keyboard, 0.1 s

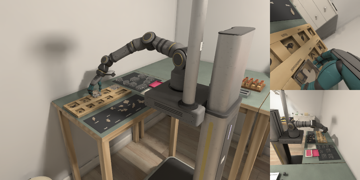R -271 543 1097, -9 99 6, -69 -2 -72, 52, tips 12 7 105, 18 71 106, 3 71 105. Base. Camera 584, -1 44 90, 100 2 0

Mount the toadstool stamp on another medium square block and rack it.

> x15
